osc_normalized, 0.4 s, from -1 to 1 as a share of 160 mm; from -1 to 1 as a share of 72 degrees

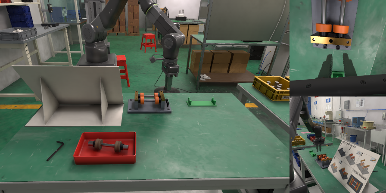R 490 389 111, 0 0 -100, -100 -7 0, 22. Base. Camera 1335 141 504, -88 13 -46, 14 99 2

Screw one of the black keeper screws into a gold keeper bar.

[-0.010, 0.001, -0.028, 0.000, 0.000, 0.000, 0.59, 0.000, 0.000, 0.000]
